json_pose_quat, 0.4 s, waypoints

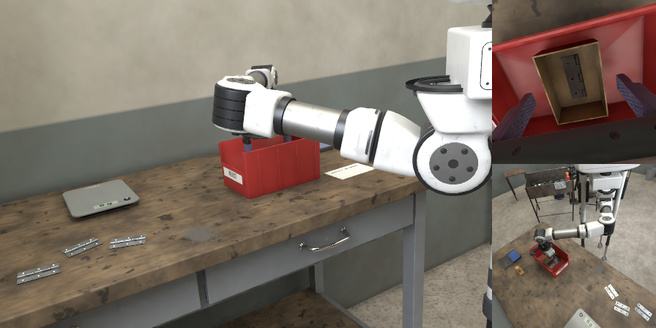R 631 -431 63, 0 0 -100, -71 -71 0, 110. Camera 342 683 413, 29 -91 -29, -96 -28 -9
{"arm": {"position": [0.631, -0.431, 0.063], "rotation": [0.001, 0.924, -0.382, 0.001], "gripper": 0.110}}

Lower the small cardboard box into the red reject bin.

{"arm": {"position": [0.631, -0.430, 0.191]}}
